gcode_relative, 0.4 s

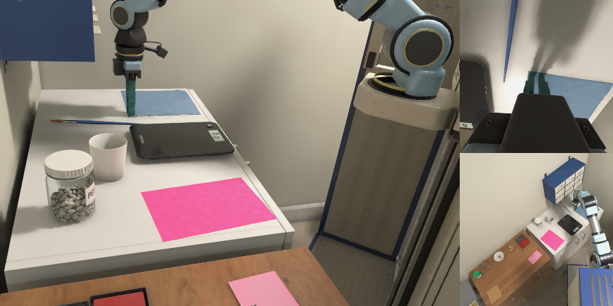R 305 -753 14, 0 0 -100, -66 -75 0, 8. Camera 1102 -112 428, -82 -35 -46, -44 89 10

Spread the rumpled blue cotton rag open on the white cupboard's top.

G91 G1 X0.3 Y0.9 Z13.8 A0.1 B-0.2 C0.0 S9.0
